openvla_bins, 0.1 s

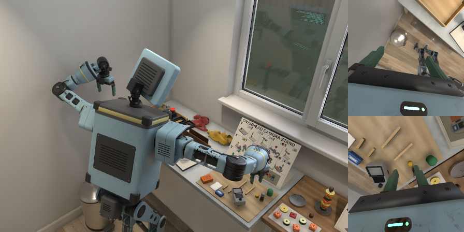R 472 373 1701, 0 84 54, 97 -13 20, 42. L -455 -162 2000, -1 83 56, 88 27 -39, 110. Base. Camera 1370, 0 -83 -55

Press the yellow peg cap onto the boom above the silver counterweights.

132 137 128 129 127 127 98 128 128 128 128 128 128 255 128 128 128
